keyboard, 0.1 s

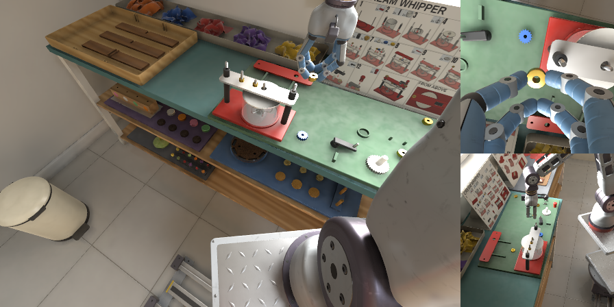R 215 325 470, 0 100 -2, -96 1 29, 16, tips 18 -17 147, 18 16 147, -18 5 146, -18 -6 146. Head -5 56. Camera 534, 0 83 55, 100 0 0

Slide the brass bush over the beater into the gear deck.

> a15 r6 w5 q4 x14
